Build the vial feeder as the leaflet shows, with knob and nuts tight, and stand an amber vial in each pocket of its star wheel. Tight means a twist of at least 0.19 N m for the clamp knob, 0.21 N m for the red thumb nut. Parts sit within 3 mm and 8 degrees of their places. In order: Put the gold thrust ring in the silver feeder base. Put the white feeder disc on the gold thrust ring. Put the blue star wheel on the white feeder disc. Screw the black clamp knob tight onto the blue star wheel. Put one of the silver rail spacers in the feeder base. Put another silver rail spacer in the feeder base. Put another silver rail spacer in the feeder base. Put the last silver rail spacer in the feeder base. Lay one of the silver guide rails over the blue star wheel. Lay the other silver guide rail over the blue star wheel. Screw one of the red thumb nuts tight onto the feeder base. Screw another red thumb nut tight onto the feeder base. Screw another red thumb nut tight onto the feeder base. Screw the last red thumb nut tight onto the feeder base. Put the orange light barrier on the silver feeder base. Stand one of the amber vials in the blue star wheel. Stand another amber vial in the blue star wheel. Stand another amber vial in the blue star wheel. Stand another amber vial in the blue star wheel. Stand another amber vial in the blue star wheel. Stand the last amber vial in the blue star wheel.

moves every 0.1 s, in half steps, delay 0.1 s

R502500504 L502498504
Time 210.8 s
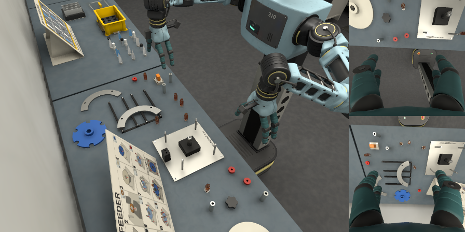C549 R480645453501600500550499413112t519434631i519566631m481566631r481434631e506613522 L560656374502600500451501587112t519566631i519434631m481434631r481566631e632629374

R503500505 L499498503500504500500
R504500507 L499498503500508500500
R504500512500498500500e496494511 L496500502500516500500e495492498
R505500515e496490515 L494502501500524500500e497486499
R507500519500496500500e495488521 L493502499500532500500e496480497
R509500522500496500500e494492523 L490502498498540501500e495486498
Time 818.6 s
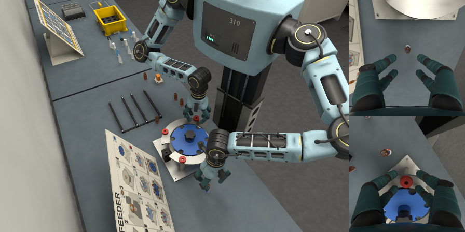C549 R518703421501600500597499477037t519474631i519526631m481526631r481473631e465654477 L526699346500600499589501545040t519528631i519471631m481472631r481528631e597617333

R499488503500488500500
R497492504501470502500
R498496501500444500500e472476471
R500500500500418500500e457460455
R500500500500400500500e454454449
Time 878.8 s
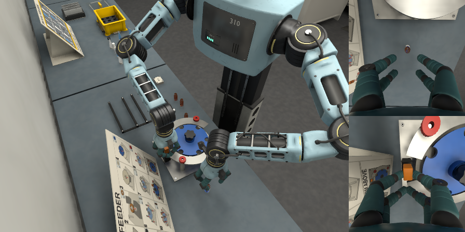C549 R488703377503600504589496546011t519489630i519516631m481505628r481495628e456632446 L526699346500600499589501545040t519528631i519471631m481472631r481528631e598617333

R500514504
R500514504
R500514504
hold
hold
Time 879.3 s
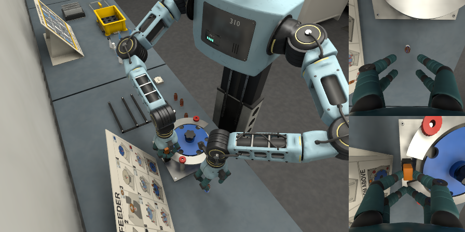C549 R488704377503600504589496546011t519489630i519516631m481505628r481495628e456633446 L526699346500600499589501545040t519528631i519471631m481472631r481528631e598617333

R500504504
R500502504
R500500504
R500498504
R500496504
hold
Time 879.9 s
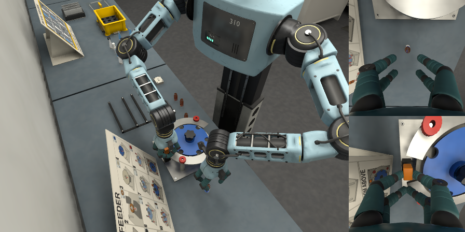C549 R488704377503600504589496546011t519489630i519516631m481505628r481495628e456633446 L526699346500600499589501545040t519528631i519471631m481472631r481528631e598617333

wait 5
Rt500511496i500481492m500487493r500513493
R500498504t499500500i500501500m500499500r500499500
Rt500498500i500502500m500502500r500498500
R500498504t500496500i500504500m500504500r500496500
R500498504t500490500i500510500m500513501r500488501
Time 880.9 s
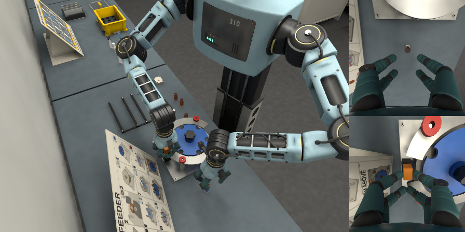C549 R488703377503600504589496546015t518487631i519518631m481506628r481492628e456633446 L526699346500600499589501545040t519528631i519471631m481472631r481528631e598617333

Rt500486500i500511500m500516502r500485502
Rt500490500i500506500m500515502r500486502
Rm500510502r500491502
Rt500500501i500499500m500506501r500495501
Rr500497501
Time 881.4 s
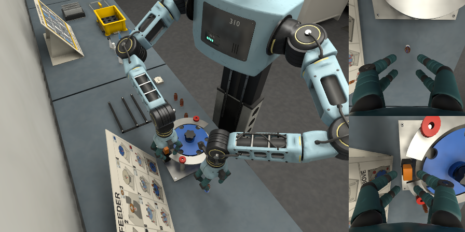C549 R488703377503600504589496546037t518473631i519527631m481523631r481477631e456633446 L526699346500600499589501545040t519528631i519471631m481472631r481528631e598617333

Rt500501500 Lt500496500i500504500m500504500r500496500
R499492503 L501506502t500493498i500510498m500509498r500490498
R500484504499500503500m500501500r500499500 L503516501t500497500i500504500m500503500r500497500
R500474504497500504500 L503528501t500491498i500513497m500512497r500488497
R503468505496500504500 L504536500t500501501i500498501m500498501r500502501
R501464506 L504540500
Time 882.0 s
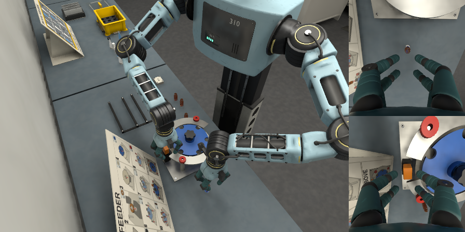C549 R488702378502600504589496546036t518474631i519526631m481525631r481475631e455632447 L526700346500600499589501545029t519523631i519478630m481478630r481522630e597618333

R502464508496500502500 L504542500
R498462510 L504542500m500497501
R497464508 L504538498i500499500
R497468508 L504532498
R497474508 L503524501
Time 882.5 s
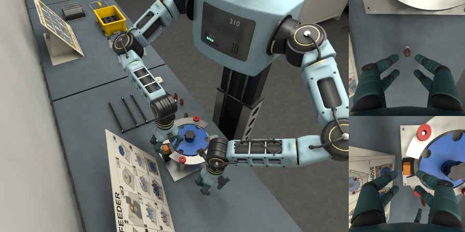C549 R488695378501600501589499546035t518474631i519526631m481526631r481474631e453630448 L527709345500600499589500546031t519524631i519476631m481476631r481523631e596621334

L503514501
R498490505
hold
hold
hold
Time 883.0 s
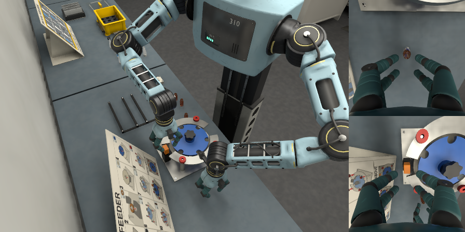C549 R487691379501600501589499546035t518474631i519526631m481526631r481474631e451628448 L528712345500600499589501545031t519524631i519476631m481476631r481524631e596622334

L501506502t500499500i500501500
L502512499t500493498i500509498m500509498r500491498
L502516499t500497500i500503500m500503500r500497500
L502514499t500492498i500512497m500512497r500488497
L501512502t500501501i500498501m500499501r500502501
L501510502
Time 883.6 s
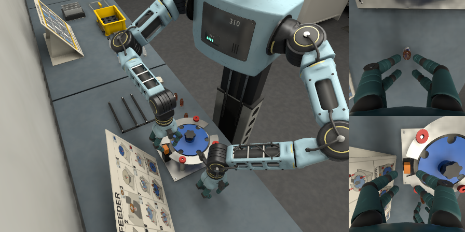C549 R487691379501600501589499546035t518474631i519526631m481526631r481474631e451628448 L528715344500600499589501546021t519519631i519481630m481481630r481518630e596623334

Lt500504501
L501504502
hold
L499500503
hold
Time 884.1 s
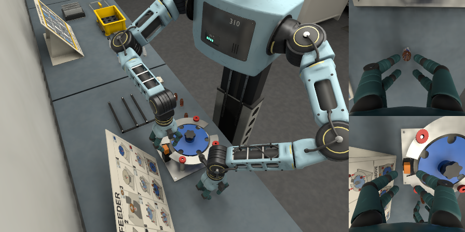C549 R487691379501600501589499546035t518474631i519526631m481526631r481474631e451628448 L528716344500600499589501546026t519521631i519479631m481480631r481521631e595624335

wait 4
L499498503
hold
hold
L500498504t500495500i500505500m500505500r500495500
hold
Lt500495500i500505500m500505500r500495500
Lt500495500i500505500m500505500r500495500
Lt500495500i500505500m500505500r500495500
